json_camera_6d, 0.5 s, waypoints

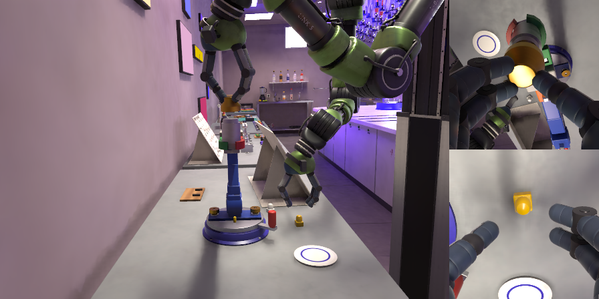R 223 154 988, 4 98 18, 100 -5 5, 44, tips 0 -31 146, 12 30 147, -12 30 146. L 10 -110 665, 12 96 27, -91 -1 43, 13, tips 0 16 145, 12 -17 145, -12 -12 145. Base. Camera 415, -4 -98 -18
{"right": {"position": [0.223, 0.154, 0.988], "rotation": [-0.062, -0.177, 0.982, 0.997, -0.052, 0.054], "gripper": 0.044, "thumb": [0.000, -0.031, 0.146], "index": [0.012, 0.030, 0.147], "middle": [-0.012, 0.030, 0.146]}, "left": {"position": [0.010, -0.110, 0.665], "rotation": [-0.408, 0.296, -0.864, -0.905, -0.007, 0.425], "gripper": 0.013, "thumb": [0.000, 0.016, 0.145], "index": [0.012, -0.017, 0.145], "middle": [-0.012, -0.012, 0.145]}, "base": [0.000, 0.000, 0.000]}

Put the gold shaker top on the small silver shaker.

{"right": {"position": [0.223, 0.154, 0.989], "rotation": [-0.062, -0.177, 0.982, 0.997, -0.052, 0.054], "gripper": 0.044, "thumb": [0.000, -0.031, 0.146], "index": [0.012, 0.030, 0.147], "middle": [-0.012, 0.031, 0.147]}, "left": {"position": [0.009, -0.099, 0.667], "rotation": [-0.409, 0.292, -0.865, -0.905, -0.007, 0.425], "gripper": 0.001, "thumb": [0.000, -0.010, 0.132], "index": [0.012, 0.008, 0.133], "middle": [-0.012, 0.003, 0.139]}, "base": [0.000, 0.000, 0.000]}
